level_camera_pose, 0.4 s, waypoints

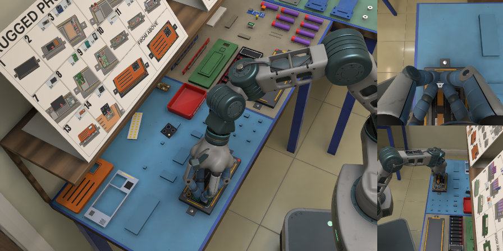R -41 1012 517, -26 87 -43, -29 35 89, 13, tips 0 -13 156, 12 0 156, 0 18 158, -19 0 158. Base. Camera 1061, -6 81 58, 100 8 0
R490753379474587457471535589013t500500500i500500500m500500500r500500500 B500500500

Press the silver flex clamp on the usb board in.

R490754379474586457471535589000t500500501i500500499m500495498r505500498
